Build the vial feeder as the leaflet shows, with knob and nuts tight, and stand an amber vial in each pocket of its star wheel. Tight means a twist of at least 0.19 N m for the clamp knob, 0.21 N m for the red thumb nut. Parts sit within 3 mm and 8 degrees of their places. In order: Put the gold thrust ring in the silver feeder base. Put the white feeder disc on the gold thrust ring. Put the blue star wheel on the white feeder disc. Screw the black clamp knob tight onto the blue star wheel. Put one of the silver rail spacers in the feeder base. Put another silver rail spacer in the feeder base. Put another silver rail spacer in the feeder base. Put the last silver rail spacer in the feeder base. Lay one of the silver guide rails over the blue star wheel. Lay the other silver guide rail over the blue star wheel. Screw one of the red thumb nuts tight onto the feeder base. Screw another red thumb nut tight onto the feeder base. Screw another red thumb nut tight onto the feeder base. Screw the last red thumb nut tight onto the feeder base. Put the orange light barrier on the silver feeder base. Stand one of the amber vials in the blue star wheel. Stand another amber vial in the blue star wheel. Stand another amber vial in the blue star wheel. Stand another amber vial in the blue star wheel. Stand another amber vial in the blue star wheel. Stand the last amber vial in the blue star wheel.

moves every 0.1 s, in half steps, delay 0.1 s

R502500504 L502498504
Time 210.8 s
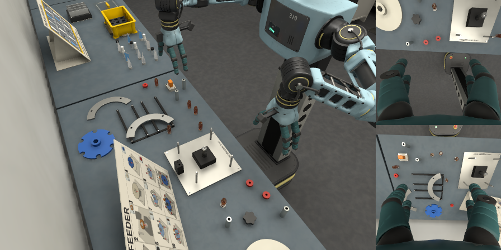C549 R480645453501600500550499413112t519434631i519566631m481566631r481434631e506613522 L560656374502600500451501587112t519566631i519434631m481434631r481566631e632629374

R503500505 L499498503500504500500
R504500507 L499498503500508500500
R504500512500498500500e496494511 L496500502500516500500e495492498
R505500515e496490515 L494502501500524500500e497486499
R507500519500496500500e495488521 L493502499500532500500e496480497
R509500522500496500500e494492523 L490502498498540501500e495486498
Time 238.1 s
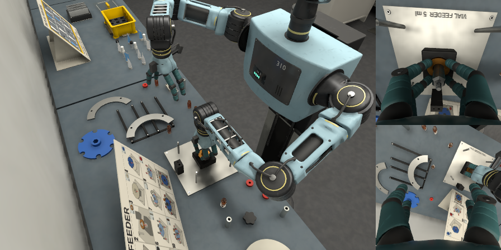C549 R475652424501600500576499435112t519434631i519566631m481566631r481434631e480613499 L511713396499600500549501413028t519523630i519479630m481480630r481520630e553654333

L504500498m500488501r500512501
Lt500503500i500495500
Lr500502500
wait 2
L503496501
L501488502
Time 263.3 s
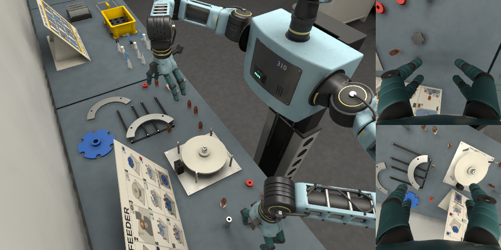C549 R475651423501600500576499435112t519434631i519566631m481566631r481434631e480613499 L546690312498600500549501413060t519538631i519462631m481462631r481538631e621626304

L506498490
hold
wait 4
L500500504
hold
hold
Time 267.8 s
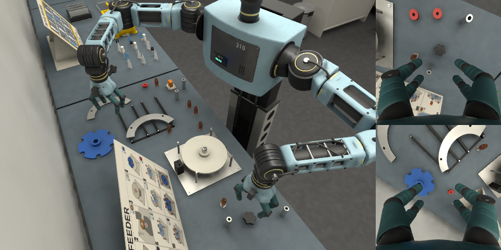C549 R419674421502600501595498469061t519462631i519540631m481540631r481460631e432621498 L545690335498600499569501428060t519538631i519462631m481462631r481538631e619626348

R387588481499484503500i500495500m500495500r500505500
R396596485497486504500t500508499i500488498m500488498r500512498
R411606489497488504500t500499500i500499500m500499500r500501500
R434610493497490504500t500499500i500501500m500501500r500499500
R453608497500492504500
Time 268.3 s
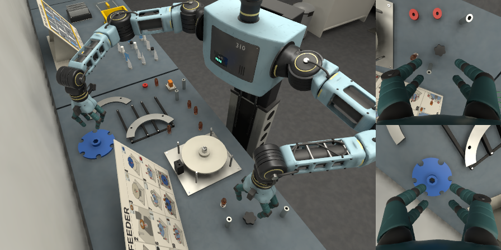C549 R399693418503600501597498478044t519469631i519529631m481529631r481470631e432627488 L545690335498600499569501428060t519538631i519462631m481462631r481538631e619626348

R474596497
R488582499
R496562500
R499544503
R499526503
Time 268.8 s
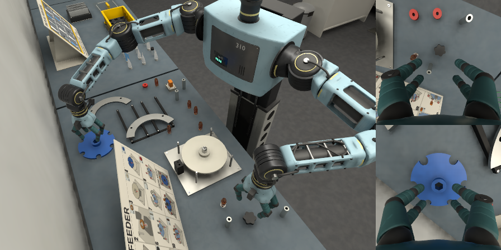C549 R394710417501600502598499481051t519467631i519533631m481533631r481467631e434634481 L545690335498600499569501428060t519538631i519462631m481462631r481538631e620626348

R502512504498500501500
hold
hold
hold
R501502502
R503506501
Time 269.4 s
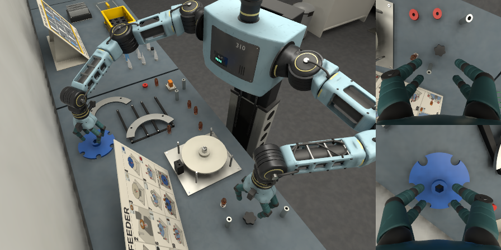C549 R394712417501600501598499481051t519467631i519533631m481533631r481467631e434636481 L545690335498600499569501428060t519538631i519462631m481462631r481538631e619626348

R504510503
R504512504
R504514504
R504514504
R504516503
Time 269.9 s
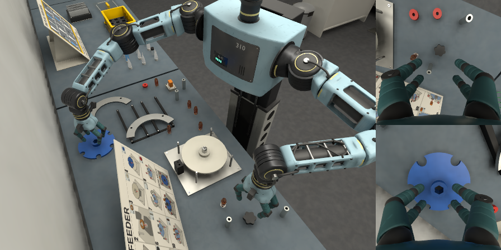C549 R395714417501600501598499481051t519467631i519533631m481533631r481467631e435637481 L545690335498600499569501428060t519538631i519462631m481462631r481538631e619626348

R503516501
R501516502
R501514502
R501514502
R503514501
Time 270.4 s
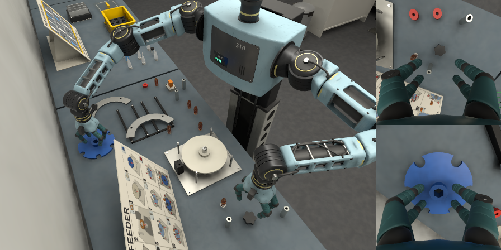C549 R395717417501600501598499481051t519467631i519533631m481533631r481467631e435638480 L545690335498600499569501428060t519538631i519462631m481462631r481538631e619626348

R504514503
R504512503
R502508504
R502506504
R502504504
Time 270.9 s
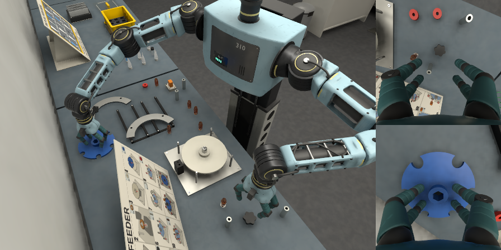C549 R395720417501600501598499481051t519467631i519533631m481533631r481467631e436639479 L545690335498600499569501428060t519538631i519462631m481462631r481538631e619626348

hold
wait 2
Rt500503500i500496500m500496500r500504500
R503498501t500505500i500495500m500495500r500505500
hold
Rt500505500i500495500m500495500r500505500
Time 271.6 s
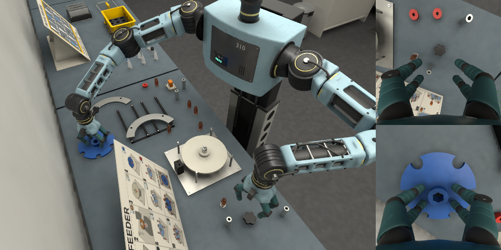C549 R395721418501600501598499481046t519469631i519531631m481531631r481469631e436640480 L545690335498600499569501428060t519538631i519462631m481462631r481538631e619626348

Rt500505500i500495500m500495500r500505500
Rt500505500i500495500m500495500r500505500
Rt500505500i500495500m500495500r500505500
Rt500505500i500495500m500495500r500505500
Rt500505500i500495500m500495500r500505500
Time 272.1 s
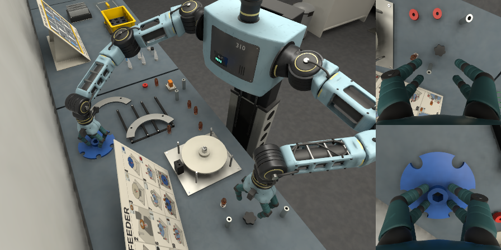C549 R395721417501600501598499481032t519476631i519525631m481525631r481475631e436640479 L545690335498600499569501428060t519538631i519462631m481462631r481538631e619626348

Rt500505500i500495500m500495500r500505500
Rt500505500i500495500m500495500r500505500
Rt500499500i500495500m500495500r500505500
Rt500501499i500498499m500498499r500502499
Rt500507497i500490496m500490496r500510496
R501500502t500513495i500483493m500483493r500518493
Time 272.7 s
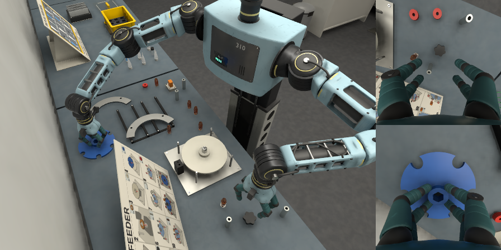C549 R395721417501600501598499481022t519480631i519519631m481519631r481480632e436640479 L545690335498600499569501428060t519538631i519462631m481462631r481538631e619626348

Rt500511496i500485494m500484494r500517494
Rt500509497
hold
hold
Ri500486495
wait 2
R501486502
R502472504
R504450503
R507434505e488464520
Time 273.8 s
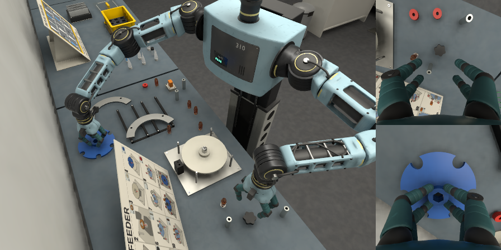C549 R395720417501600501598499481016t519484630i519517630m481518631r481482631e435639480 L545690335498600499569501428060t519538631i519462631m481462631r481538631e619626348

R515420508i500485494m500483493r500517493
R524412512500498500500t499509497i500483493m500481492r500519492
R539414520t499511496i500481492m500479491r500521491
R552418528t499512496i500480491m500479491r500522490
R565422530499498498500
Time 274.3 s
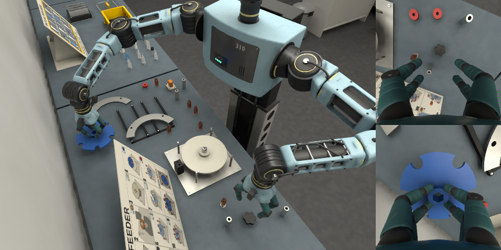C549 R397707418500600501598500481016t519484630i519516630m481517630r481482631e433632487 L545690335498600499569501428060t519538631i519462631m481462631r481538631e620626348

R570424527
R577430524
R582438521502496499500
R589458513
R597474505502496499500
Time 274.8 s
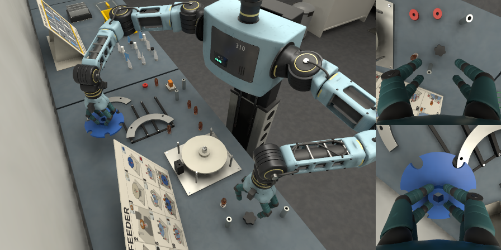C549 R411692424500600500598500482015t519485630i519516630m481517630r481483630e433626499 L545690335498600499569501428060t519538631i519462631m481462631r481538631e619626348

R601488500501496497500
R604494497501496497500
R606496493499494498500
R608496488
R611494489499494498500
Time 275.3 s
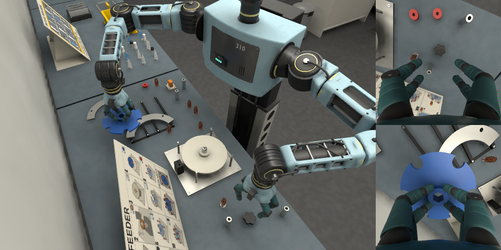C549 R431688423500600501599500485015t519485630i519516630m481517630r481483630e433626501 L545690335498600499569501428060t519538631i519462631m481462631r481538631e619626348

R612494491
R613496492501496497500
R613500492502496499500e496500457
R613502492500494500500
R612502491
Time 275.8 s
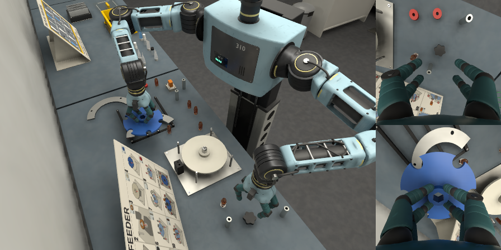C549 R452688421500600501599500488015t519485630i519516630m481517630r481483630e432627496 L545690335498600499569501428060t519538631i519462631m481462631r481538631e619626348

R613502492499494498500
R613502492
R609500490501494497500
R605498485
R599498475499496498500
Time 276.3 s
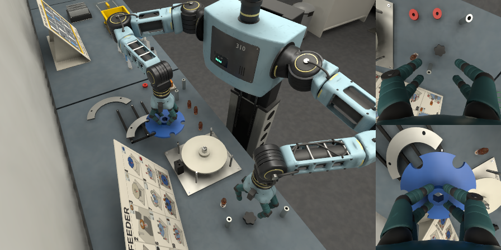C549 R474689418500600501600500492015t519485630i519516630m481517630r481483630e433628484 L545690334498600499569501428060t519538631i519462631m481462631r481538631e619626348

R596498463499496498500
R590498452
R589496446
R585498442499498498500t499510496i501480491m501479490r501521490
R579500440i501480491m501479490r501521490
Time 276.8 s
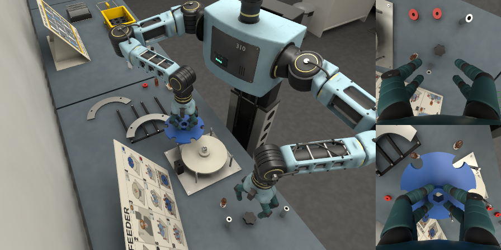C549 R492689411500600502600500494014t519485630i519516630m481517630r481483630e438630465 L545690334498600499569501428060t519538631i519462631m481462631r481538631e619626348

R571504442497496499500i501480491m501479490r501521490
R563506443i501480492m501480491r501521491
R552512451i501481491m501480491r501521490
R539516462i501481491m501480491r501521490
R525518474i501481491m501480491r501521490
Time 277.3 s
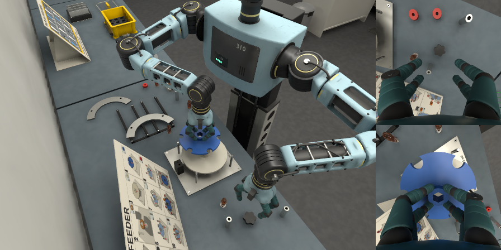C549 R507690399501600501600499496014t519485630i519516630m481516630r481483630e448632448 L545690334498600499569501428060t519538631i519462631m481462631r481538631e619626348

R514514484i501481491m501480491r501521490
R507508492i501481491m501480491r501521490
R503502496500500500500i502481491m502480491r502521490
Ri502481491m502480491r502521490
R501498502i502481491m502480491r502521490
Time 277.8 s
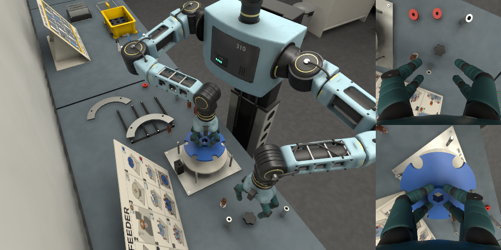C549 R510693395501600501600499496014t519485630i519516630m481516630r481483630e451634445 L545690334498600499569501428060t519538631i519462631m481462631r481538631e619626348

Ri502481491m502480491r502521490
Ri502481491m502480491r502521490
Ri502481491m502480491r502521490
Ri502481491m502480491r502521490
Ri502481491m502480491r502521490
Ri502481491m502480491r502521490
Ri502481491m502480491r502521490
Ri502481491m502480491r502521490
Ri502481491m502480491r502521490
R497498504i502481491m502480491r502521491
Ri502481491m502480491r502521491
Rt498510497i502481491m502480491r502521491
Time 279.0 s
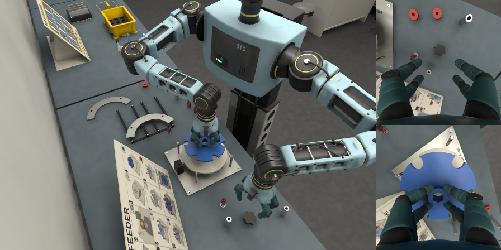C549 R510693394501600501600499496014t519485630i519516630m481516630r481483630e451634444 L545690334498600499569501428060t519538631i519462631m481462631r481538631e619626348

Ri502481491m502480491r502521490
Ri502481491m502480491r502521490
Ri502481491m502480491r502521490
Ri502481491m502480491r502521490
R502500504i502481491m502480491r502521490
R503504505i502481491m502480491r502521490
R503510505498502501500i502481491m502480491r502522490
